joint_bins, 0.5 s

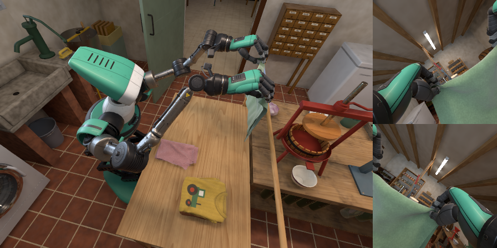R joints 133 26 -69 67 48 -54 40, 705 -104 1394, 81 11 -57, 57 9 82, 0, tips 15 37 124, 20 53 126, 5 50 126, -13 48 121, -27 49 109. L joints 124 21 -52 68 37 -61 33, 703 102 1394, 81 -11 -58, -57 8 -82, 0, tips 15 -38 124, 21 -52 126, 4 -53 124, -12 -48 121, -27 -49 109. Torso joints 156. Base. Camera 539 -572 1732, -11 64 -76, 97 22 5

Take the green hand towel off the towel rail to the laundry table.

133 135 128 143 131 118 133 0 128 128 128 128 128 128 128 128 128 128 128 128 128 128 128 129 134 131 145 130 115 132 1 128 128 128 128 128 128 128 128 128 128 128 128 128 128 128 128 128 128 128
